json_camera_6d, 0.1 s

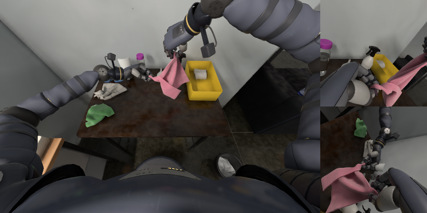R 68 -212 439, 23 2 97, -97 2 23, 0, tips 17 43 122, 21 58 125, 4 54 124, -12 52 122, -28 54 110. L -54 -154 564, 87 44 23, -27 81 -52, 0, tips 14 -42 122, 22 -57 125, 4 -56 124, -13 -52 122, -28 -54 109. Base. Head 0 57. Camera 1301, 0 -54 -84
{"right": {"position": [0.068, -0.212, 0.439], "rotation": [0.013, 1.000, -0.028, -0.974, 0.019, 0.227], "gripper": 0.000, "thumb": [0.017, 0.043, 0.122], "index": [0.021, 0.058, 0.125], "middle": [0.004, 0.054, 0.124], "ring": [-0.012, 0.052, 0.122], "little": [-0.028, 0.054, 0.110]}, "left": {"position": [-0.054, -0.154, 0.564], "rotation": [0.418, -0.389, -0.821, -0.270, 0.810, -0.521], "gripper": 0.000, "thumb": [0.014, -0.042, 0.122], "index": [0.022, -0.057, 0.125], "middle": [0.004, -0.056, 0.124], "ring": [-0.013, -0.052, 0.122], "little": [-0.028, -0.054, 0.109]}, "base": [0.000, 0.000, 0.000], "head": [0.002, 1.001]}

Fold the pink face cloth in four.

{"right": {"position": [0.064, -0.221, 0.435], "rotation": [0.129, 0.990, 0.051, -0.974, 0.117, 0.196], "gripper": 0.000, "thumb": [0.016, 0.051, 0.119], "index": [0.021, 0.051, 0.122], "middle": [0.004, 0.053, 0.123], "ring": [-0.012, 0.052, 0.122], "little": [-0.028, 0.054, 0.110]}, "left": {"position": [-0.044, -0.156, 0.574], "rotation": [0.325, -0.439, -0.837, -0.243, 0.817, -0.523], "gripper": 0.000, "thumb": [0.016, -0.051, 0.120], "index": [0.021, -0.049, 0.122], "middle": [0.004, -0.054, 0.123], "ring": [-0.013, -0.052, 0.122], "little": [-0.028, -0.053, 0.109]}, "base": [0.000, 0.000, 0.000], "head": [0.001, 1.001]}
